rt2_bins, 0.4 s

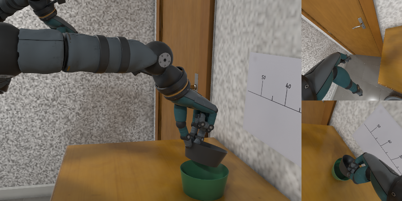R 297 -587 134, 4 -2 -100, 94 -34 4, 0, tips 16 38 124, 24 53 126, 8 52 126, -10 43 56, -22 42 51. L 375 -76 307, 0 0 -100, -100 0 0, 96, tips 15 12 123, 21 -106 124, 4 -106 125, -13 -107 122, -28 -104 102. Camera -254 -854 351, 81 56 -20, 57 -82 1

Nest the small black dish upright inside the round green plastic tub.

0 128 129 99 125 129 129 255 128 128 128 128 128 128 128 128 128 128 128 128 128 128 128 128 128 128 128 128 128 0 128 128 128 128 128 128 128 128 128 128 128 128 128 128 128
